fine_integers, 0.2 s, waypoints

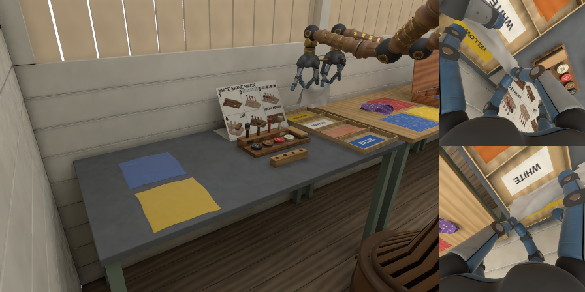R 789 -89 253, -1 0 -100, 96 27 0, 0, tips 0 3 177, 115 0 177, 0 21 176, -116 0 177. L 797 115 252, -1 0 -100, -99 -16 1, 0, tips 0 9 177, 115 0 177, 0 -10 177, -124 0 174. Base. Camera -369 1371 640, 78 -45 -42, -51 -86 -1
78933,-8900,25267,-18985,-24944,15,0,0,287,17715,11533,-25,17720,40,2092,17567,-11559,8,17713,79742,11480,25213,23915,-20314,-100,0,0,933,17725,11544,-13,17688,-17,-1009,17655,-12382,5,17429,0,0,0

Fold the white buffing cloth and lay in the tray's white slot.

79899,-9766,24054,-19022,-24970,-22,122,0,767,17433,11563,-24,17707,33,1459,17261,-11625,8,17644,80664,10686,23913,23947,-20417,-14,0,0,317,17372,11588,-12,17719,-35,-129,17106,-12959,5,17072,-2,-64,0
